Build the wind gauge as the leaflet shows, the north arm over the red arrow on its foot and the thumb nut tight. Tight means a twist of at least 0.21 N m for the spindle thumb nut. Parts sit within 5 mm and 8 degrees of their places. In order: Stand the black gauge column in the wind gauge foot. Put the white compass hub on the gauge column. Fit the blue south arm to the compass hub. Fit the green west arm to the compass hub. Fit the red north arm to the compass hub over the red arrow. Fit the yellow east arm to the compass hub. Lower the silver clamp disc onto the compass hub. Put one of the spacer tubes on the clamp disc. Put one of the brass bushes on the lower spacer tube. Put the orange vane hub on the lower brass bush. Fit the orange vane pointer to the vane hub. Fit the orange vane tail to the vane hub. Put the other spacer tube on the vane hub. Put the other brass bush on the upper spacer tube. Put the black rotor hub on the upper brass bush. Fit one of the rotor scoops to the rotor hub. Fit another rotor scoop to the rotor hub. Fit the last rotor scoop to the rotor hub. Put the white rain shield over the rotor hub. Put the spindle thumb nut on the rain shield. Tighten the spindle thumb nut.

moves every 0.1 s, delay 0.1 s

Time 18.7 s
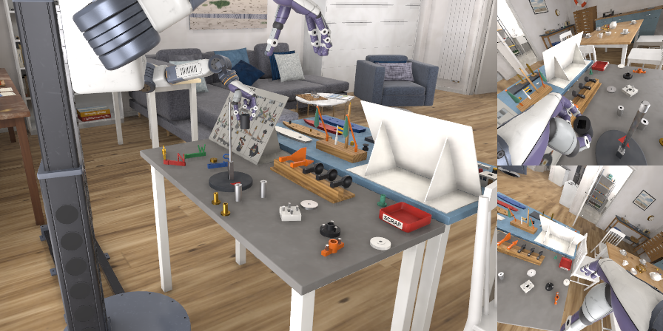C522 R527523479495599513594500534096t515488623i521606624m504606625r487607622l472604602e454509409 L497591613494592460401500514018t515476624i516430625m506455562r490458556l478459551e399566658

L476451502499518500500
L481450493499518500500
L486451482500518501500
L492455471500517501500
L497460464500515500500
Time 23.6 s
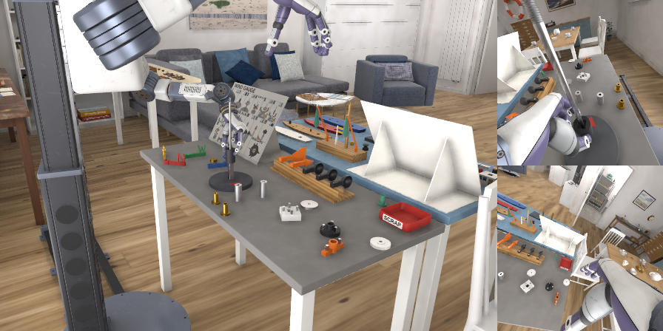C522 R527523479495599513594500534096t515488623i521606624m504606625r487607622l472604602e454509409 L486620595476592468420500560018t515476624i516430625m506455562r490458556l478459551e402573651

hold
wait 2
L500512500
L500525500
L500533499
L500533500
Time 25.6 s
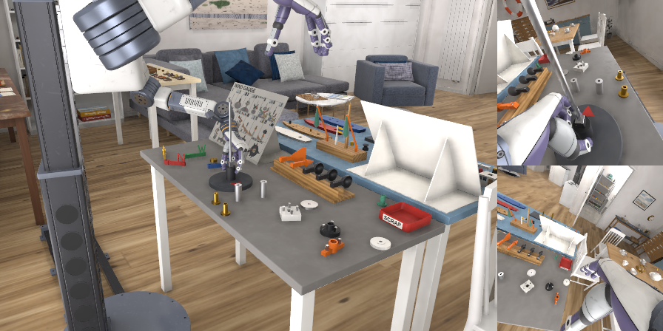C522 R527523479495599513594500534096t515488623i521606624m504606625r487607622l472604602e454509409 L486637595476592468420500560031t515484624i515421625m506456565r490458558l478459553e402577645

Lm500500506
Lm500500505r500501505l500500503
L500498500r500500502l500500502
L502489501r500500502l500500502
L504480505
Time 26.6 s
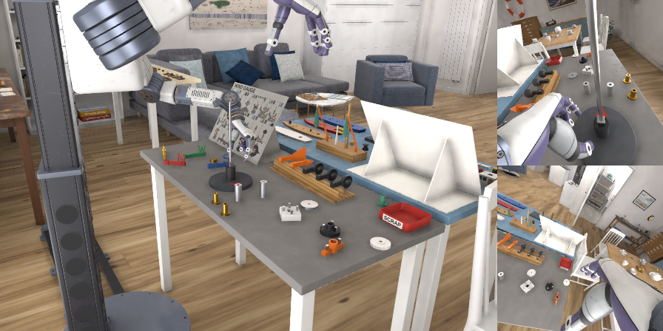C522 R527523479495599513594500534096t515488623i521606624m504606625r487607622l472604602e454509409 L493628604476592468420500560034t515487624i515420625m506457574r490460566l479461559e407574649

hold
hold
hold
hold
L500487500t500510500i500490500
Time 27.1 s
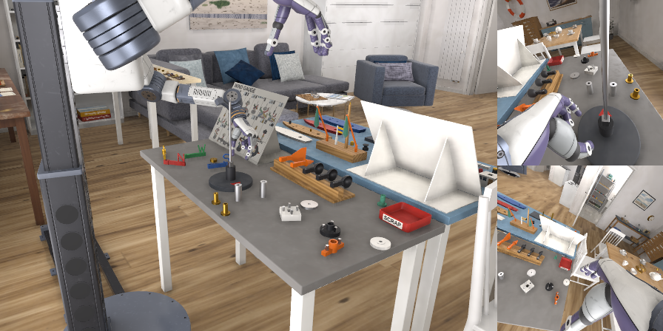C522 R527523479495599513594500534096t515488623i521606624m504606625r487607622l472604602e454509409 L494628605476592468420500560034t515487624i515420625m506457574r490460566l479461559e408573649

L500472500
L500457500
L500452499500500500500
L500448500
L500447500
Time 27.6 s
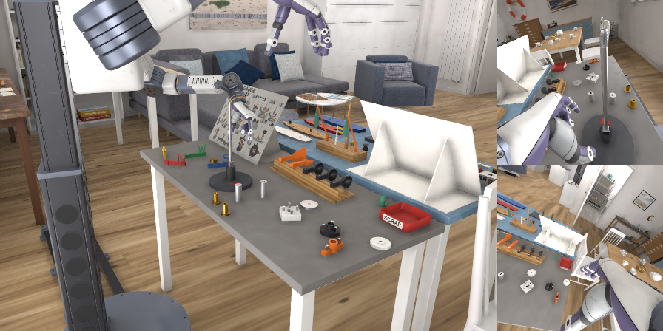C522 R527522479495599513594500534096t515488623i521606624m504606625r487607622l472604602e454509409 L494610605477592468420500560048t515497624i515410625m506457574r490460566l479461559e408569654

L501447500
L502446499
L501445499
L499445500
L499446500
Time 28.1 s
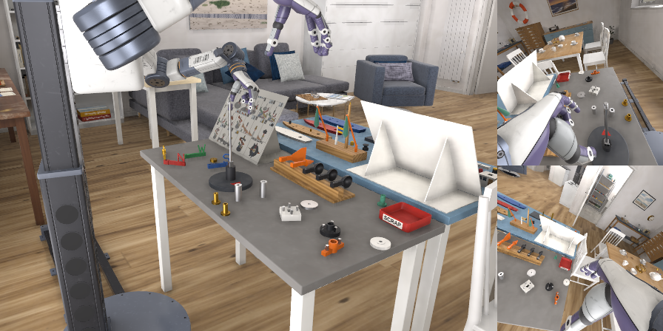C522 R527523479495599513594500534096t515488623i521606624m504606625r487607622l472604602e454509409 L494582605477592469420500560048t515497624i515410625m506457574r490460566l479461559e412561660

L500446500
L500445501
L500447501
L500449500
L501454500
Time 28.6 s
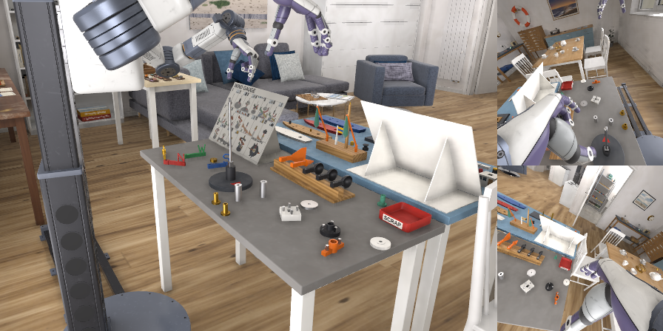C522 R527523479495599513594500534096t515488623i521606624m504606625r487607622l472604602e454509409 L494554605477592468420500560048t515497624i515410625m506457574r490460566l479461559e421552663

L500465500
L500477500
L499489500
L500496500
hold
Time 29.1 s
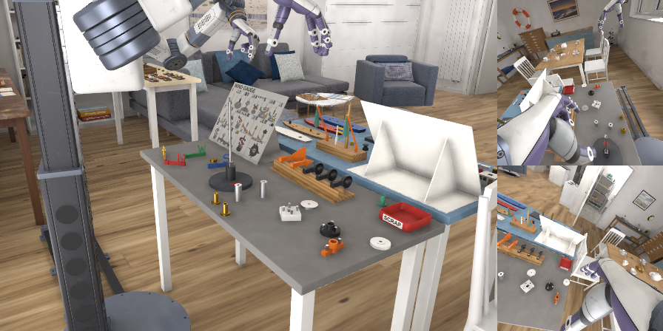C522 R527523479495599513594500534096t515488623i521606624m504606625r487607622l472604602e454509409 L494541605477592468420500560048t515497624i515410625m506457574r490460566l479461559e427545664

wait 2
L501500499
L505500494500498501500
L512499485499496503500e513495495
L520498473499493505500e523491491
L528497461499490506500e531487487
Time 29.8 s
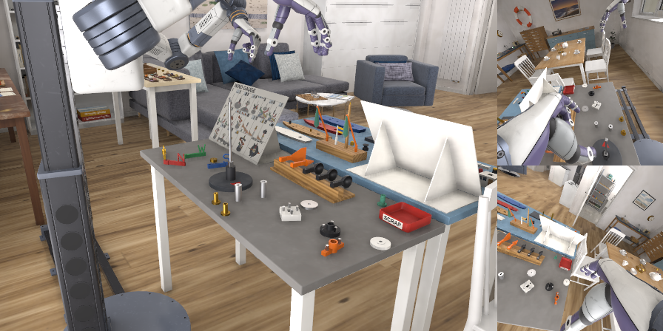C522 R527522479495599513594500534096t515488623i521606624m504606625r487607622l472604602e454509409 L496541602475591467418499558048t515497624i515410625m506457574r490460566l479461559e430544663

L533496448499487507500e538484481
L536496439500485507500e543478476
L536496432501483506500e545473471
L535497429503482503500e544466468
L533498428504481501500e543460463
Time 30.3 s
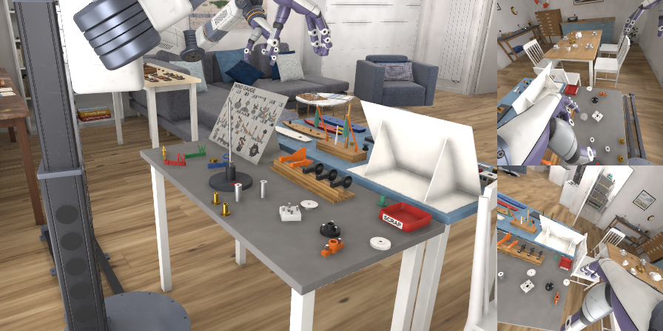C522 R527523479495599513594500534096t515488623i521606624m504606625r487607622l472604602e454509409 L512539576473588461408488538048t515497624i515410625m506457574r490460566l479461559e449534653

L529500432504482498500e537456463
L525502438504483496500e531457462
L522503446504484494500e525459462
L519504455504486492500e519461464
L516503465504488491500e513468470
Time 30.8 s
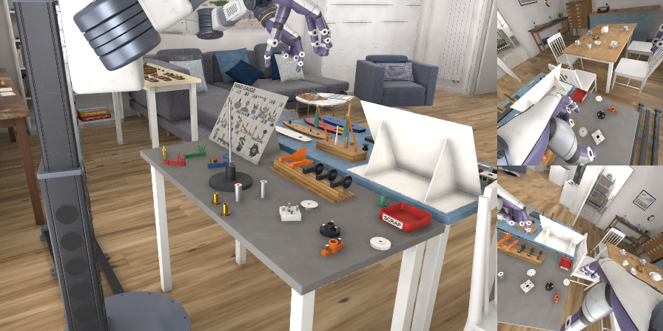C522 R527523479495599513594500534096t515488623i521606624m504606625r487607622l472604602e454509409 L528539543486591461401489508048t515497624i515410625m506457574r490460566l479461559e468513633

L512502475502491492500e508476477
L508501483501494494500e505483483
L505500492e502489491
Le501495496
hold
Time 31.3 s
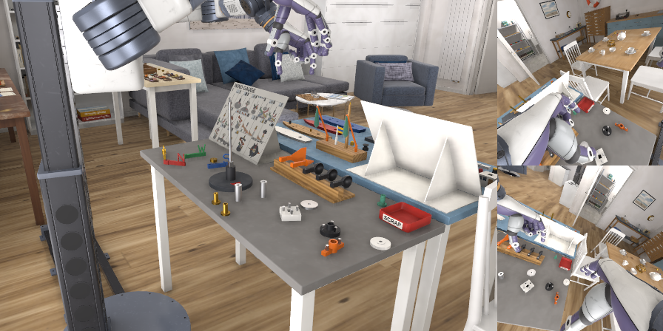C522 R527523479495599513594500534096t515488623i521606624m504606625r487607622l472604602e454509409 L534540530502593464400500494048t515497624i515410625m506457574r490460566l479461559e472501622

hold
hold
L495513497
L490526494
L485540491
L484546491
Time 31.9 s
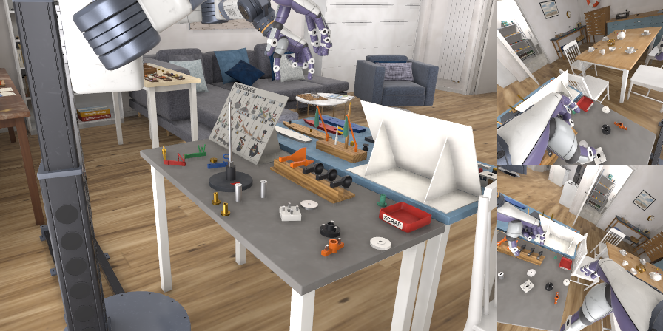C522 R527522479495599513594500534096t515488623i521606624m504606625r487607622l472604602e454509409 L532545529502593464400500494048t515497624i515410625m506457574r490460566l479461559e472504622

L483550490e501526496
L484549490e501525493
L485552491e500527493
L488553493
L493552496
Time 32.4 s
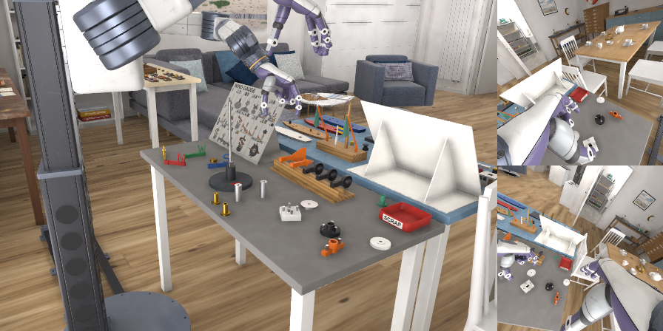C522 R527523479495599513594500534096t515488623i521606624m504606625r487607622l472604602e454509409 L524570524502593464400500494048t515497624i515410625m506457574r490460566l479461559e473517620

L497554497
L501554500e491542493
L505555503e489542493
L509553506e486542494
L513551508e481546493
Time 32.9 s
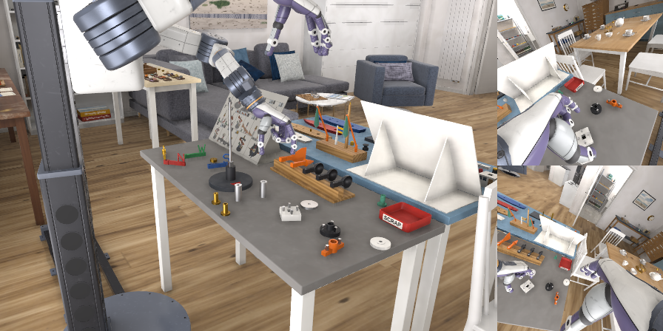C522 R527522479495599513594500534096t515488623i521606624m504606625r487607622l472604602e454509409 L523598524502593464400499494048t515497624i515410625m506457574r490460566l479461559e469537617

L515551510e476551491
L516550511e474549487
L516546511e478537484
L515542511e487522484
L513531508
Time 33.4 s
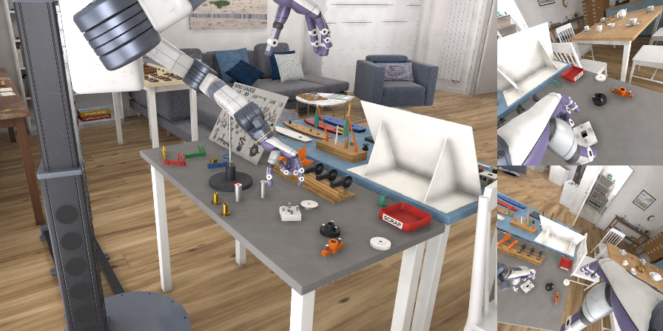C522 R527522479495599513594500534096t515488623i521606624m504606625r487607622l472604602e454509409 L530624528501593464400499494048t515497624i515410625m506457574r490460566l479461559e458559611

L509521505
L505510502
hold
hold
hold
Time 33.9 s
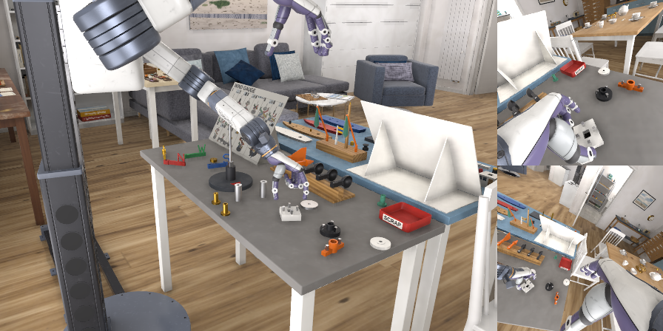C522 R527523479495599513594500534096t515488623i521606624m504606625r487607622l472604602e454509409 L534634531502593464400500494048t515497624i515410625m506457574r490460566l479461559e457562606

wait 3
L500510500
L500520500
L500525500501500499500
L502522500
L501519499
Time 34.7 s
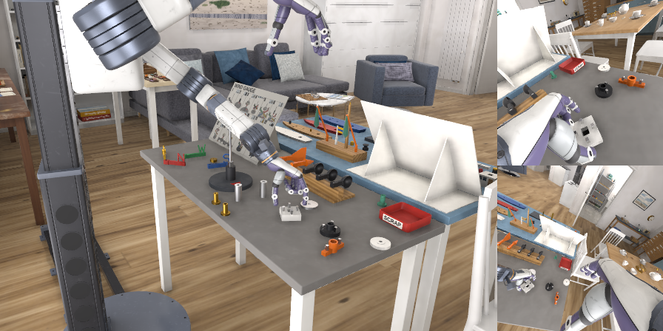C522 R527523479495599513594500534096t515488623i521606624m504606625r487607622l472604602e454509409 L534640531502593464400500494048t515497624i515410625m506457574r490460566l479461559e455564603

L501515500
L499509500
hold
hold
hold
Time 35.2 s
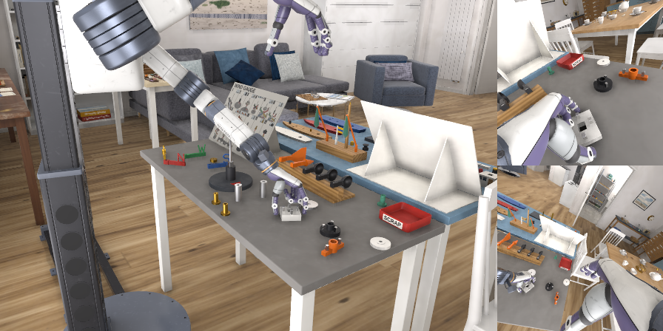C522 R527523479495599513594500534096t515488623i521606624m504606625r487607622l472604602e454509409 L534646530503594465400501494048t515497624i515410625m506457574r490460566l479461559e454566598

Lt500493500i500507500
hold
Lt500494500i500506500
Lt500495500i500506500
Lt500495500i500506500
Li500501500
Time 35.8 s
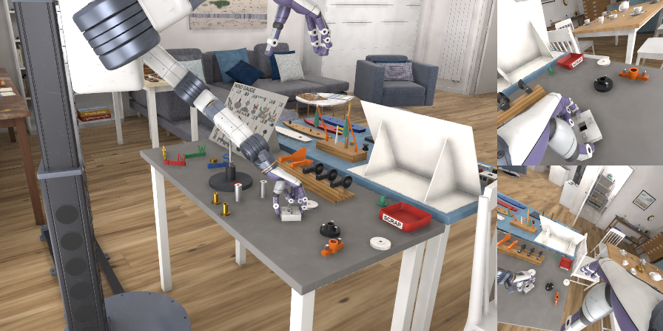C522 R527523479495599513594500534096t515488623i521606624m504606625r487607622l472604602e454509409 L534646531503594465400501494036t515489624i515419625m506457574r490460566l479461559e454566598

Lt500495500i500505500r500500499
Lt501489499i501512499m500500497r500500497l500500498
Lt501483498i501518498l501500497
Lm500500497r500500497
Lt501482498i502519498m500500497r500500497l501499498
L500499500m500500497r500500497l500500498
L500491500i502518497m500500497r500500497l500500498
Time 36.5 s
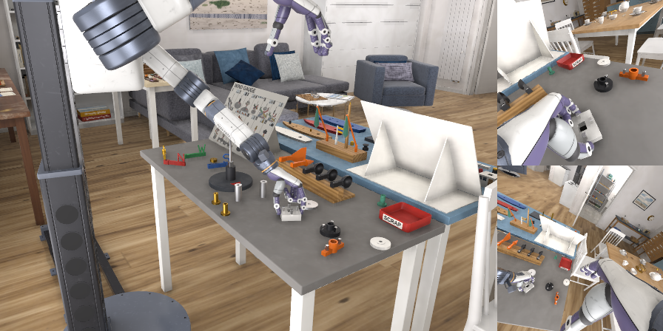C522 R527523479495599513594500534096t515488623i521606624m504606625r487607622l472604602e454509409 L534646531503594465400501494034t515488624i515420625m506457570r490460562l479460556e454566598

L500483500e505493513
L501479500m500500497r500499497l500499498
L500482500
L500489500m500500497l500499498
hold
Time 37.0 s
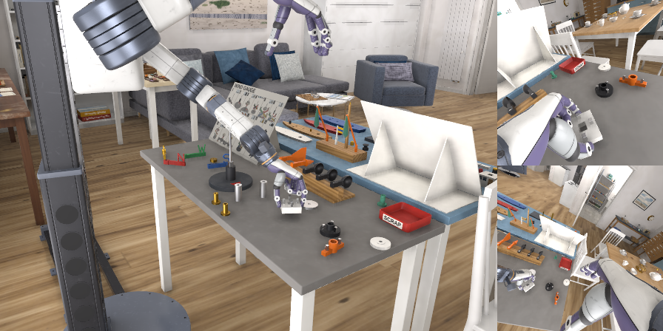C522 R527523479495599513594500534096t515488623i521606624m504606625r487607622l472604602e454509409 L534639531503594465400501494034t515488624i516421625m506457566r490459558l479459553e456564603

Lt501481497m500499498r499499499l500499498
hold
hold
L505487494m500499499r500499499
L510474488
L514461481
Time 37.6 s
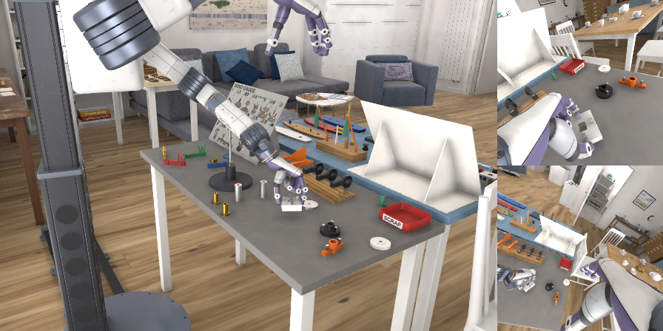C522 R527523479495599513594500534096t515488623i521606624m504606625r487607622l472604602e454509409 L535637530503594465400501494035t515488624i516420625m506455563r490458557l478458551e456563603

L514457479e517479490
L514456478e517477488
L513459480e515479487
L511469485
L508479491
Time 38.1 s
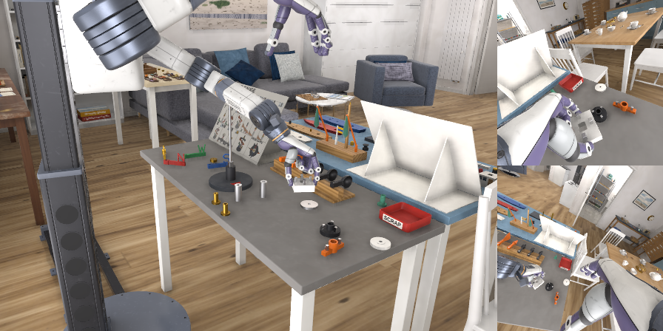C522 R527523479495599513594500534096t515488623i521606624m504606625r487607622l472604602e454509409 L542616520503594465400501494035t515488624i516420625m506455562r490458556l478458551e464553598

L504491496
L502497499
hold
hold
Lt502482498r500499500
B500502499
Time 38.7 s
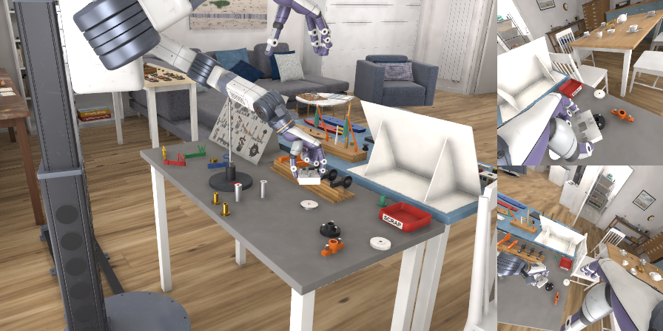C522 R527523479495599513594500534096t515488623i521606624m504606625r487607622l472604602e454509409 L544610517503594465400501494035t515488624i516420625m506455562r490458556l478458551e465550596

B498509496
B496518492
B494528488
B491537485
B488546481
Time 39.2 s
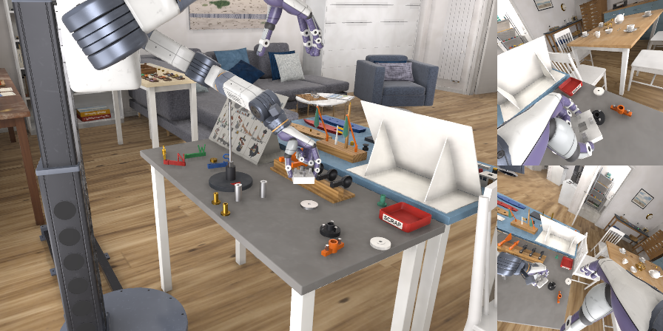C522 R521523482495599514595500532096t515488623i521606624m504606625r487607622l472604602e448509413 L539611520502594465400501497035t516488624i516421625m506455562r490457556l478458551e463551600

B487553477
B485558475
B482562473
B479565471
B477567470
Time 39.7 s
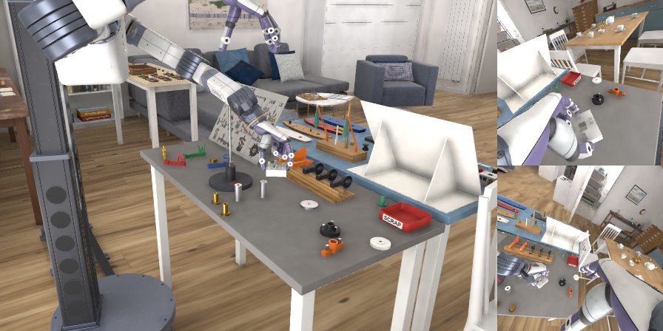C522 R499523497497599514597500523096t515488623i521606624m504606625r487607622l472604602e422509433 L520611533499594465400501505035t516488624i516421625m506455562r490457556l478458551e452551618

B476567470
B475566471
B474563472
B474560473
B475554475
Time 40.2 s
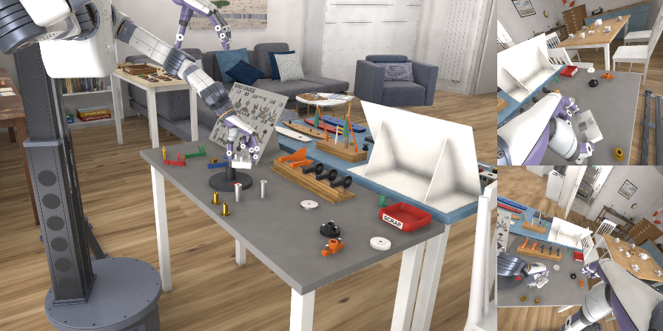C522 R470523515498599514599500513096t515488623i521606624m504606625r487607622l472604602e387509460 L496610549495594465401501516035t516488624i516421625m506455562r490457556l478458551e437551641

B477546478
L501500498500500501500 B480540481
B484532485
B487524489
B491515493
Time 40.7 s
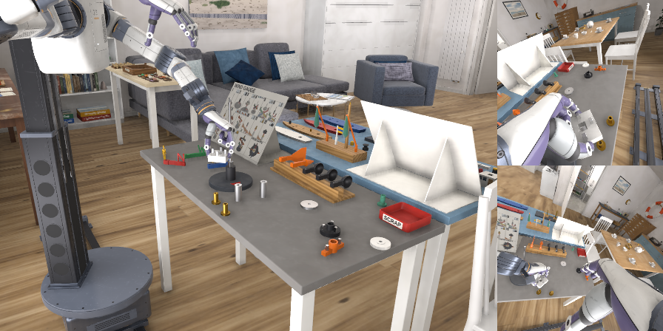C522 R450522528500599514600500506096t515488623i521606624m504606625r487607622l472604602e362509480 L478610559492593465403500523035t516488624i516421625m506455562r490457556l478458551e426550656

hold
hold
hold
hold
hold
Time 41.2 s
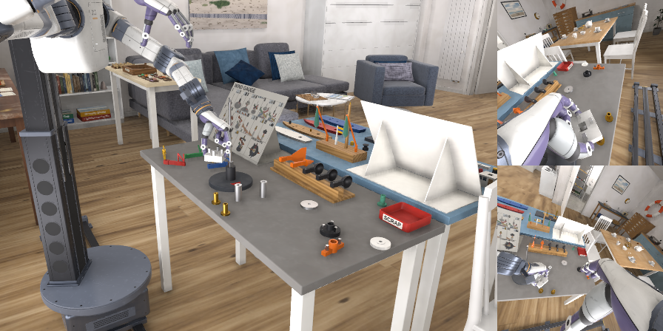C522 R449523528499599514600500505096t515488623i521606624m504606625r487607622l472604602e358509483 L476610560492594466403500524035t516488624i516421625m506455562r490457556l478458551e424550659

hold
hold
hold
hold
hold
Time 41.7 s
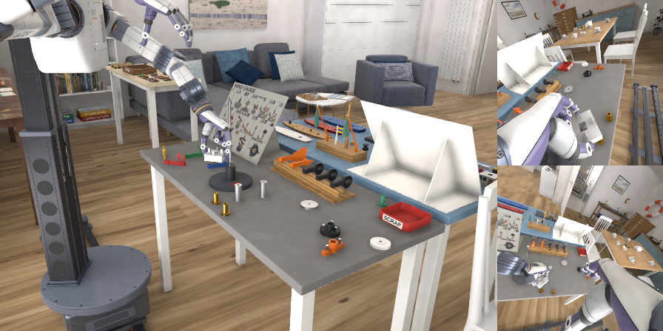C522 R448523529499599514600500505096t515488623i521606624m504606625r487607622l472604602e358509484 L476610560492593465403500524035t516488624i516421625m506455562r490457556l478458551e424550659

hold
L501487505500498500500
L503473510500495500500
L504459513500492500500
L503454515500491500500e513484517
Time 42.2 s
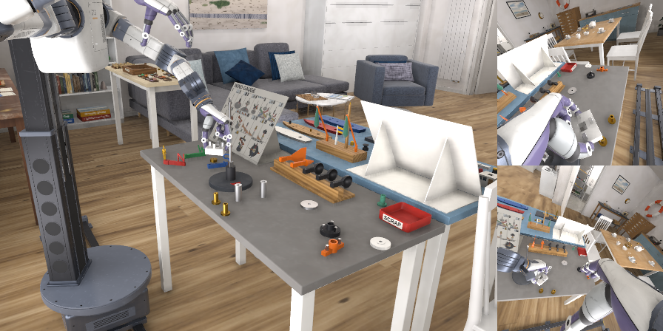C522 R448523529499599514600500505096t515488623i521606624m504606625r487607622l472604602e358509484 L477603563493593465402500519035t516488624i516421625m506455562r490457556l478458551e426549661

L503448516500491500500e516474518
L503446517500491500500e518466516
L504445516500490500500e517459514
L503446516500490501500e515458512
L504447517501489501500e511462510
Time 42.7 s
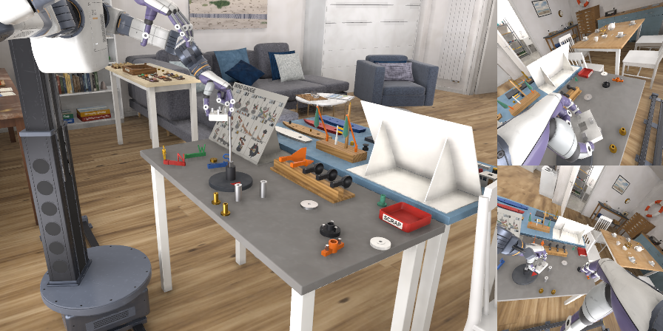C522 R448522529499599514600500505096t515488623i521606624m504606625r487607622l472604602e358509484 L479577571500593464400501502035t516488624i516421625m506455562r490457556l478458551e433536670

L505451520501488501500e510458509
L507463525500486500500e507466513
L509477529500484500500e504480513
L510489532501482501500e502491510
L509497530501482501500
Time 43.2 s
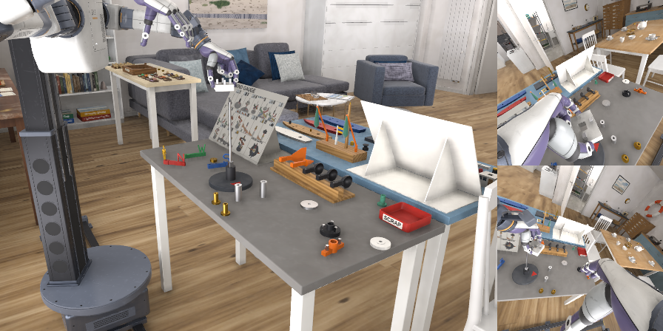C522 R448523529499599514600500505096t515488623i521606624m504606625r487607622l472604602e358509484 L482558583508593465403500478035t516488624i516421625m506455562r490457556l478458551e438519676

L508508528501484500500
L506516524501487500500
L503519515500492500500
L501518506500496500500
L500512501
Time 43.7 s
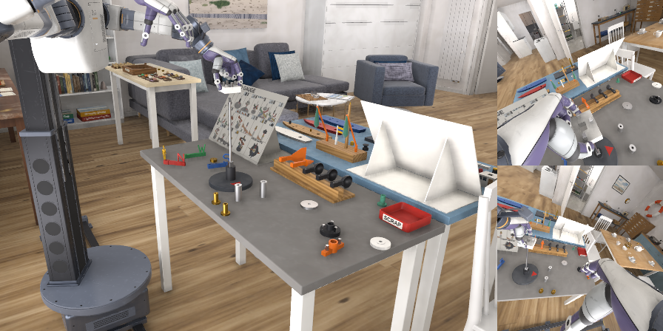C522 R448523529499599514600500505096t515488623i521606624m504606625r487607622l472604602e358509484 L486563595516594468410500456035t516488624i516421625m506455562r490457556l478458551e437521681

hold
hold
hold
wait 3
L500508498500501500500
L500519497501501500500e499505497
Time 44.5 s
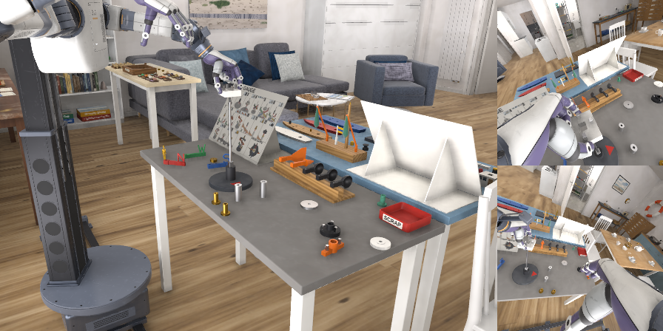C522 R448523529499599514600500505096t515488623i521606624m504606625r487607622l472604602e358509484 L486566595515594469410500456035t516488624i516421625m506455562r490457556l478458551e437523681

L500531498
L501537500
L500540501
L500540500
L499541500e494519496
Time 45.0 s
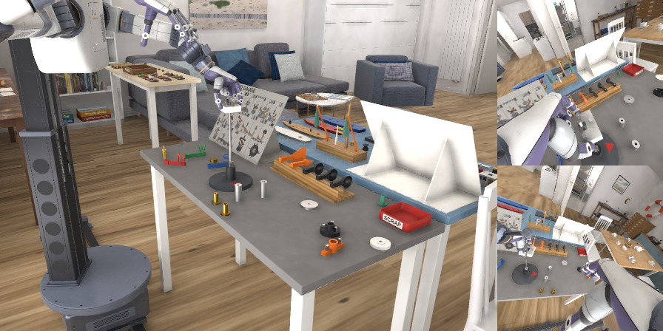C522 R448523529499599514600500505096t515488623i521606624m504606625r487607622l472604602e358509484 L486581594515594469410500457035t516488624i516421625m506455562r490457556l478458551e436530679

L499541499
L500540498e489528496
L500541498e485537494
L500540500e484536494
L500540500
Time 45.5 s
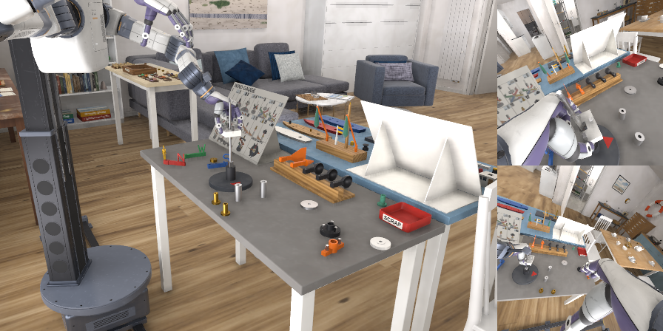C522 R448523529499599514600500505096t515488623i521606624m504606625r487607622l472604602e358509484 L486602594515594469410500457035t516488624i516421625m506455562r490457556l478458551e431543676

L500539500
L500537500
L499530501e486520494
L499520501
L499511501
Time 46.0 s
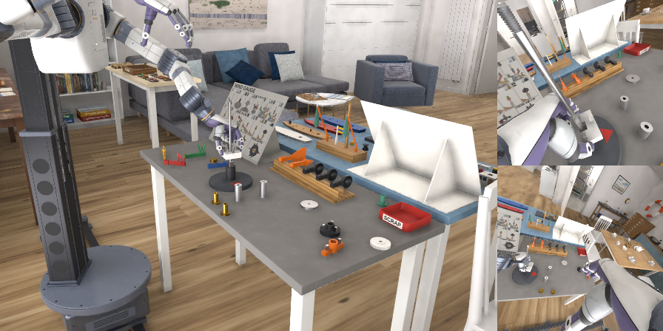C522 R448522529499599514600500505096t515488623i521606624m504606625r487607622l472604602e358509484 L486621594515594469410500457035t516488624i516421625m506455562r490457556l478458551e424555672

hold
hold
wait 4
L501500501
hold
L501501501499500500500
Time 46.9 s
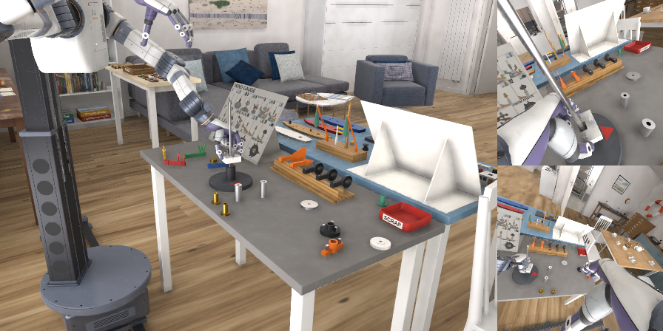C522 R448523529499599514600500505096t515488623i521606624m504606625r487607622l472604602e358509484 L486624594515594469410501457035t516488624i516421625m506455562r490457556l478458551e422557671

L500501501
L499502501
L499503500
L500505500
L500505500
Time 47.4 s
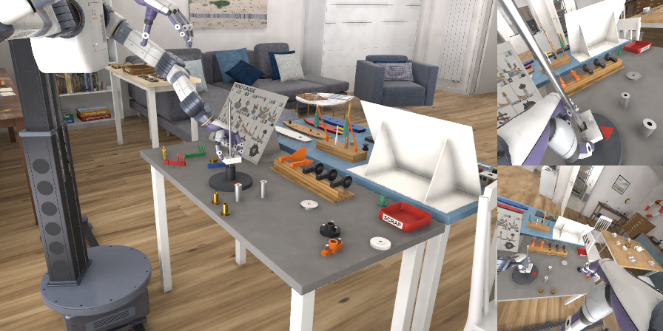C522 R448523529499599514600500505096t515488623i521606624m504606625r487607622l472604602e358509484 L486625594515594469410500457035t516488624i516421625m506455562r490457556l478458551e422558672

hold
hold
hold
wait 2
L500504500
L500507500
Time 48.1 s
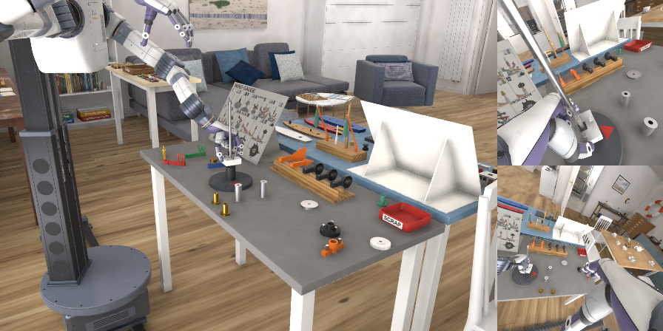C522 R448523529499599514600500505096t515488623i521606624m504606625r487607622l472604602e358509484 L486626594515594469410500457035t516488624i516421625m506455562r490457556l478458551e422558672

L500509501
L500507501
L500505501
hold
hold
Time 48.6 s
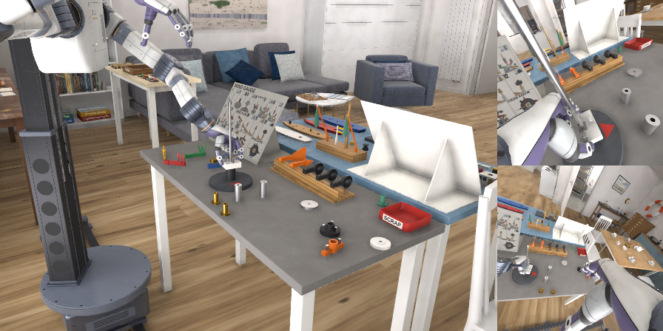C522 R448523529499599514600500505096t515488623i521606624m504606625r487607622l472604602e358509484 L486630595515594469410500457035t516488624i516421625m506455562r490457556l478458551e421560670

hold
L500501500t500490499i500509499
Lt499500500i500501500
Lt500502500i500498500
Lt500504500i500496500
Lt500509500i500490500m500501503r500501502l500501501
Li500490500m500501506r500500504l501503503
Lt500504500i500494500m500500507r500502506l501502505
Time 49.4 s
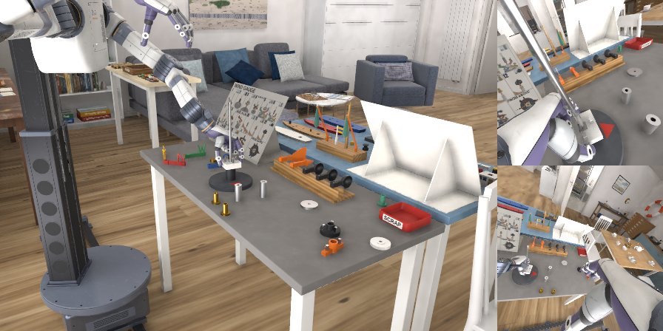C522 R448523529499599514600500505096t515488623i521606624m504606625r487607622l472604602e358509484 L486630595515594469410500457046t515496624i515413625m506455564r490458557l478459551e420560670

Lm500500506r500501503
L500495500m500500505r500500502l500500502
L500486500m500501504r500500502l500500502
L499479503
L496477508m500500502r500500502l500500502
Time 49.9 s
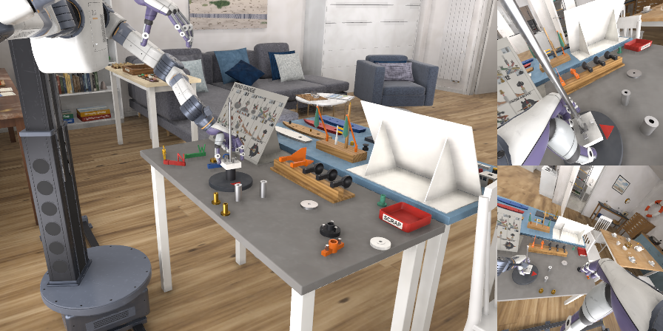C522 R448523529499599514600500505096t515488623i521606624m504606625r487607622l472604602e358509484 L486626595515594469410500457050t515498624i515409625m506456573r490459563l479461557e421559671

L492480516r500500502l500500502e507493525
L489486524
L489491525r500501501l501500502
L490495519r500501501
L494496511
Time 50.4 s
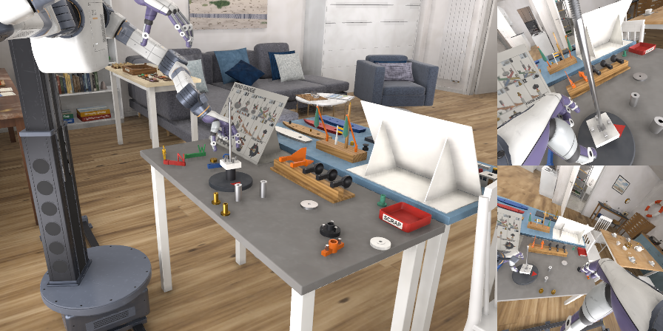C522 R448522529499599514600500505096t515488623i521606624m504606625r487607622l472604602e358509484 L481618604515594468410500457050t515498624i515409625m506456574r490459565l479461559e423557684

hold
hold
hold
L500500500
hold
Le493510499
